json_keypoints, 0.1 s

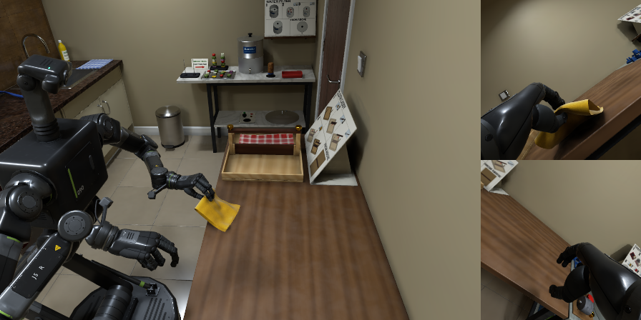R 415 -272 183, 34 3 -94, 94 8 34, 47, tips 15 15 125, 24 78 126, 7 78 126, -10 40 66, -21 39 59. L 451 126 67, 77 -22 -60, -57 17 -80, 0, tips 16 -42 123, 23 -56 125, 6 -56 124, -10 -43 56, -22 -42 51. Base. Camera 695 -802 833, -11 84 -54, 99 10 -4
{"right": {"points": [374.3, -276.1, 295.6, 383.6, -275.3, 171.4, 446.6, -269.6, 194.3], "thumb": [15.3, 15.5, 124.5], "index": [23.8, 77.7, 125.5], "middle": [6.6, 77.8, 125.5], "ring": [-10.1, 40.1, 66.2], "little": [-21.4, 38.8, 59.3]}, "left": {"points": [358.3, 152.3, 138.3, 445.2, 127.2, 58.7, 456.6, 123.8, 74.8], "thumb": [16.1, -41.6, 122.6], "index": [23.3, -56.4, 124.6], "middle": [6.5, -55.9, 124.3], "ring": [-10.1, -42.9, 55.7], "little": [-21.8, -42.0, 51.0]}, "base": [0.0, 0.0, 0.000]}

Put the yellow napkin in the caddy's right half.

{"right": {"points": [374.3, -276.3, 295.6, 383.6, -275.4, 171.4, 446.6, -269.7, 194.3], "thumb": [15.5, 15.3, 124.5], "index": [23.7, 77.8, 125.6], "ring": [-9.8, 40.7, 65.8], "little": [-21.0, 39.0, 59.1]}, "left": {"points": [368.1, 148.7, 156.4, 453.0, 124.0, 74.6, 464.8, 120.6, 90.4], "thumb": [16.7, -48.0, 120.4], "index": [22.4, -51.8, 122.9], "middle": [5.9, -52.9, 123.0], "ring": [-10.5, -42.5, 55.9], "little": [-21.2, -41.1, 51.3]}, "base": [-0.1, 0.0, 0.000]}
